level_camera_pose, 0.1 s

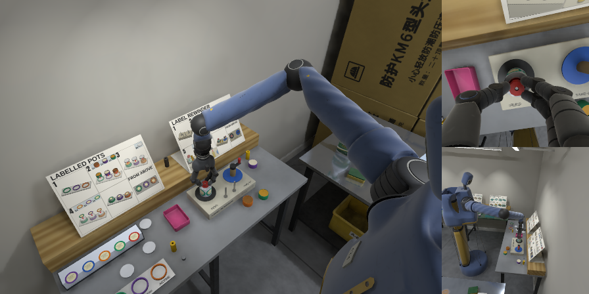R -81 1015 902, 0 100 1, 89 0 46, 20, tips 0 -21 176, 15 19 178, -15 22 178. Base. Camera 1155, 0 66 75, 100 0 0
R480754476500600501589500546020t500500500i500500500m500500500 B500500500

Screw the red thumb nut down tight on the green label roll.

R480754476499600502600501506005t500510496i500493498m500492498
